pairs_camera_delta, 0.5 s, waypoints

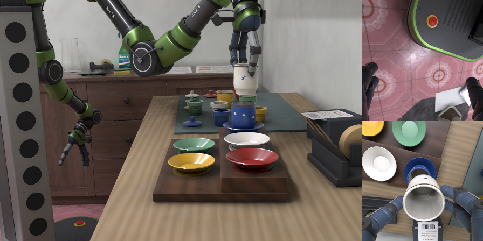R 157 -129 1037, 3 97 24, -25 -23 94, 50, tips 0 -33 145, 12 34 147, -12 34 147. L -489 194 1957, -12 99 -3, -56 -9 -82, 126, tips 0 75 145, 12 -74 147, -12 -74 147. Base. Camera 1114, -3 -97 -23

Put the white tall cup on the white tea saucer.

R: position x=-12 y=+57 z=-116 rotation rx=-0.1 ry=+11.3 rz=+2.5 grip=-15 thumb thumb_x=+0 thumb_y=+14 thumb_z=-3 index index_x=+0 index_y=-13 index_z=-2 middle middle_x=+0 middle_y=-13 middle_z=-2 | L: position x=+0 y=+0 z=+0 | base forward=+0 left=+0 turn_left=+0.0
